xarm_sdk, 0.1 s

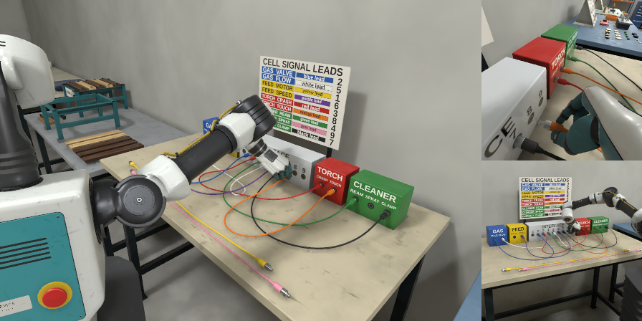R 364 -713 57, 18 -47 -86, -93 -36 0, 3, tips 16 34 125, 16 59 126, 7 45 63, -10 43 56, -22 42 51. Base. Camera -513 -166 587, 84 -35 -42, -38 -92 1
arm.set_servo_cartesian([364.0, -713.3, 57.3, 179.8, -30.2, -68.9])
arm.set_gripper_position(25)
arm.move_thumb(15.6, 34.1, 124.7)
arm.move_index(16.2, 59.0, 125.7)
arm.move_middle(6.7, 44.9, 62.7)
arm.move_ring(-10.1, 43.0, 55.6)
arm.move_little(-22.0, 42.0, 50.8)
base.move(0.0, 0.0, 0.0)

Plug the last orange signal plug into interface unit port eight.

arm.set_servo_cartesian([364.7, -715.3, 56.6, 179.9, -29.9, -69.2])
arm.set_gripper_position(0)
arm.move_thumb(16.5, 45.7, 121.5)
arm.move_index(17.8, 47.5, 122.0)
arm.move_middle(6.6, 45.0, 62.7)
arm.move_ring(-10.2, 43.3, 55.4)
arm.move_little(-21.5, 41.8, 51.2)
base.move(0.0, 0.2, 0.0)
